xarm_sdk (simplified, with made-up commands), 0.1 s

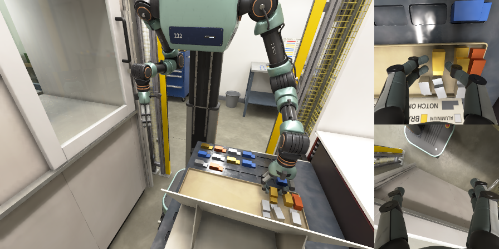R 206 -222 193, 0 0 -100, 85 52 0, 126, tips 0 -75 146, 12 74 147, -12 74 147. L 338 417 52, 0 0 -100, 5 100 0, 32, tips 0 25 146, 12 -24 146, -12 -24 147. Base. Camera 888 231 620, -82 -27 -51, -33 94 2
right.set_servo_cartesian([206.4, -221.7, 193.0, 179.9, 0.3, 121.6])
right.set_gripper_position(850)
right.move_thumb(0.0, -74.9, 145.6)
right.move_index(11.5, 73.7, 146.7)
right.move_middle(-11.5, 73.7, 146.7)
left.set_servo_cartesian([338.4, 417.3, 51.9, -180.0, -0.3, 177.4])
left.set_gripper_position(214)
left.move_thumb(0.0, 25.1, 145.7)
left.move_index(11.5, -23.7, 146.5)
left.move_middle(-11.5, -24.0, 146.7)
base.move(0.0, 0.0, 0.0)

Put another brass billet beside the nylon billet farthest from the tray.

right.set_servo_cartesian([206.3, -221.8, 193.0, 179.8, 0.3, 121.6])
right.move_index(11.5, 73.6, 146.8)
right.move_middle(-11.5, 73.6, 146.8)
left.set_servo_cartesian([337.8, 418.5, 52.0, -180.0, -0.3, 177.9])
left.move_thumb(0.0, 24.5, 145.5)
left.move_index(11.5, -23.8, 146.4)
left.move_middle(-11.5, -23.3, 146.6)
